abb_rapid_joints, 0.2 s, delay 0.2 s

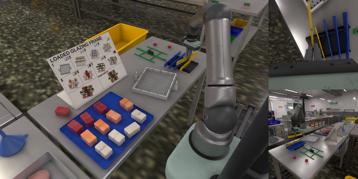R joints 53 40 -3 80 2 60 -133, 395 -491 114, 0 0 -100, 98 -22 0, 3. Torso joints 521. Base. Camera -8 547 749, 48 -58 -65, -78 -63 -1
MoveAbsJ [52.5,40.5,-2.5,79.9,1.8,59.6,-132.8], vmax, fine, tool0;
g_MoveTo 3.2;
Set_torso [521.4];
Set_base [0.0,0.0,0.0];

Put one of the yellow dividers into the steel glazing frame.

MoveAbsJ [44.4,34.5,-5.9,90.0,3.9,55.9,-112.4], vmax, fine, tool0;
g_MoveTo 0.0;
